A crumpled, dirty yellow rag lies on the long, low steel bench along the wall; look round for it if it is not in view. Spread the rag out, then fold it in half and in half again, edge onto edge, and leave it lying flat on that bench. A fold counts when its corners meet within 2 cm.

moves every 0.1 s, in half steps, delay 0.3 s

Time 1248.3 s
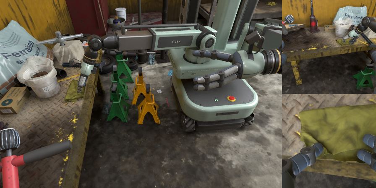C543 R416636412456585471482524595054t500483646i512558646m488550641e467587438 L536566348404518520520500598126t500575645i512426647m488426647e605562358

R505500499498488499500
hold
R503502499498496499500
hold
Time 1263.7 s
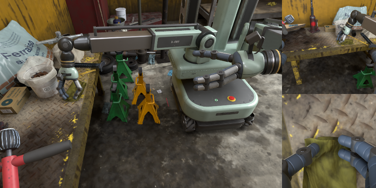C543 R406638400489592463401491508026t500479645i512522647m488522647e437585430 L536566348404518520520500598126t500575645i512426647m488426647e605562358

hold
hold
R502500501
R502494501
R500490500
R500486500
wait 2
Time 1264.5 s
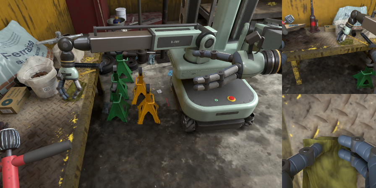C543 R406638400489592463401492508023t500481645i512522647m488522647e437585430 L536566348404518520520500598126t500575645i512426647m488426647e605562358

hold
hold
Rt500481501
Rt500476503
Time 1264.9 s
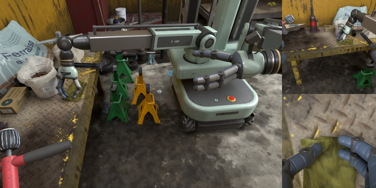C543 R406637400490592463401492508023t500481645i512522647m488521647e436584430 L536566348404518520520500598126t500575645i512426647m488426647e605562358

Rt500476502
Rt500478499
R503496499
hold
hold
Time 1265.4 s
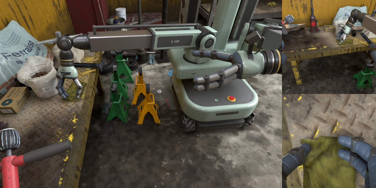C543 R406637400490592463401492508044t500461647i512522647m488521647e436583431 L536566348404518520520500598126t500575645i512426647m488426647e605562358

Rt500499500
R500496500
hold
hold
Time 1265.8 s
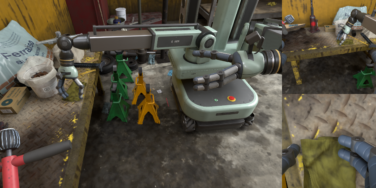C543 R406637400490592463401492508058t500446646i512522647m488521647e436583430 L536566348404518520520500598126t500575645i512426647m488426647e605562358

R500496500498504499500
R501494498498508499500
R501494498498510499500
R501494498498510499500
R501494498
R501496498500504500500
hold
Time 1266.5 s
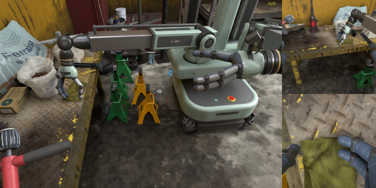C543 R406636400489592462401493512058t500446646i512522647m488521647e437583430 L536566348404518520520500598126t500575645i512426647m488426647e605562358

hold
hold
Rt500497500
hold
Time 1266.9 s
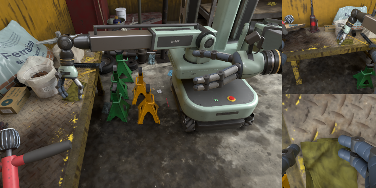C543 R406636400488592462401493515058t500446646i512522647m488521647e437583430 L536566348404518520520500598126t500575645i512426647m488426647e605562358

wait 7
R500498504500502500500
R500498507497504501500
R498500511495506501500
R499502509494506503500
R500504507
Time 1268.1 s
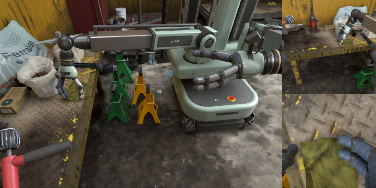C543 R406636400488592462401493515061t500444646i512522647m488521647e437583430 L536566348404518520520500598126t500575645i512426647m488426647e605562358

R501504503
R502506501
R500506500
R500506500
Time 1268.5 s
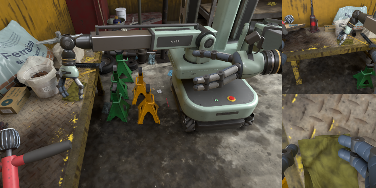C543 R406637402486591460402493518061t500444646i512522647m488521647e438584433 L536566348404518520520500598126t500575645i512426647m488426647e605562358

R500506500
hold
hold
Rt500513500
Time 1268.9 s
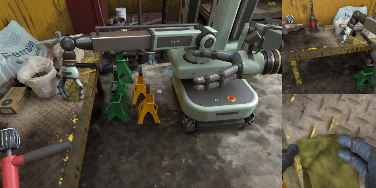C543 R405638402485590460402492518061t500444646i512522647m488521647e438585433 L536566348404518520520500598126t500575645i512426647m488426647e605562358

Rt500518500
hold
hold
hold
hold
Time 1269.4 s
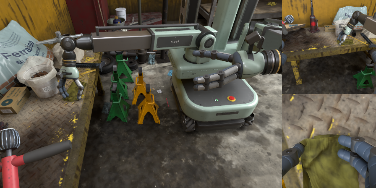C543 R405638402485590460402492518048t500456646i512522647m488521646e439586433 L536566348404518520520500598126t500575645i512426647m488426647e605562358

hold
hold
hold
Rt500515500
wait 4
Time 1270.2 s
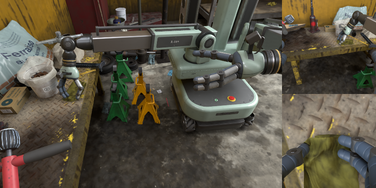C543 R405638402485590460402492518040t500464646i512522647m488521646e439586433 L536566348404518520520500598126t500575645i512426647m488426647e605562358

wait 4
Rt500513500
hold
hold
hold
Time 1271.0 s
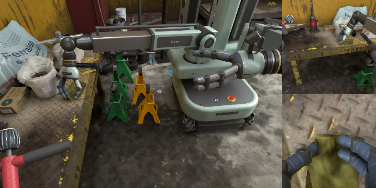C543 R405638402485590460402492518028t500476646i512522647m488521646e439586433 L536566348404518520520500598126t500575645i512426647m488426647e605562358

hold
hold
hold
hold
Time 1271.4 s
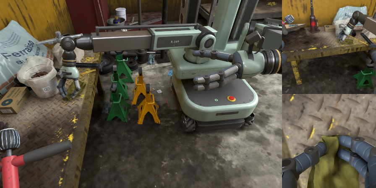C543 R405638402485590460402492518016t500488646i512522647m488521646e439586433 L536566348404518520520500598126t500575645i512426647m488426647e605562358

hold
R502504501493500496500
R501502503484500495500
R501502505476500493500
R501502505474500494500
R500502504474500494500
R501502503476500493500
R501502503482500494500
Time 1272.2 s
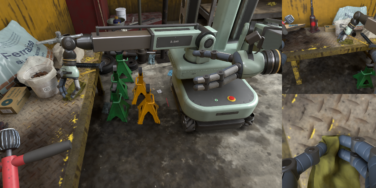C543 R405638402486588454402495519016t500489646i512522647m488521646e438587436 L536566348404518520520500598126t500575645i512426647m488426647e605562358

hold
hold
hold
hold
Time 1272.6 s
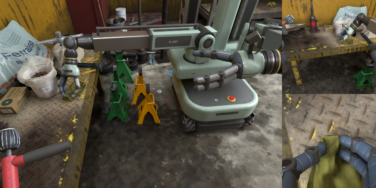C543 R405637402489581443402500519016t500489646i512522647m488521646e437590443 L536566348404518520520500598126t500575645i512426647m488426647e605562358

Rt500487499
hold
Rt500486500
Rt500488500
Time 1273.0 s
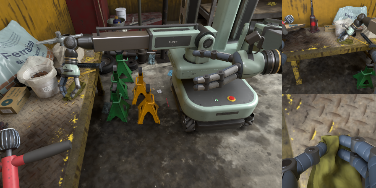C543 R405637403489580441402501519016t500488646i512522647m488521646e436590444 L536566348404518520520500598126t500575645i512426647m488426647e605562358

hold
hold
hold
hold
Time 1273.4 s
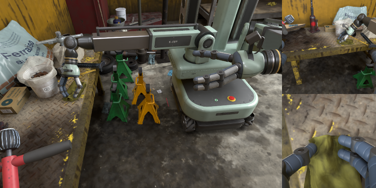C543 R405637403489580441402501519033t500472645i512522647m488521646e436590444 L536566348404518520520500598126t500575645i512426647m488426647e605562358

hold
R500502500491500495500
R500502500484500491500
R501502503
R502502501492500493500
hold
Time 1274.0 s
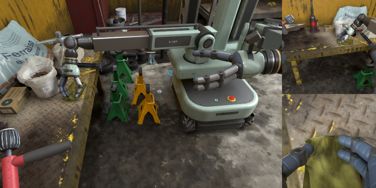C543 R405637403489580440402501519036t500468645i512522647m488521646e436591444 L536566348404518520520500598126t500575645i512426647m488426647e605562358

hold
hold
Rt500479500
Rt500478500
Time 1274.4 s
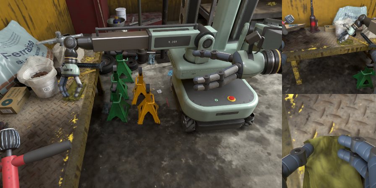C543 R405637403492576436402506519036t500468645i512522647m488521646e435592447 L536566348404518520520500598126t500575645i512426647m488426647e605562358

hold
hold
hold
hold
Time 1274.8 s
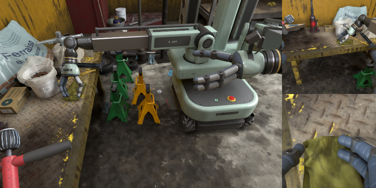C543 R405637403492576436402506519053t500451646i512522647m488521646e435592447 L536566348404518520520500598126t500575645i512426647m488426647e605562358

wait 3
R502504497501502505500
R504506498504506509500
R505506496504510514500
R505506496504512514500
R505506496503512515500
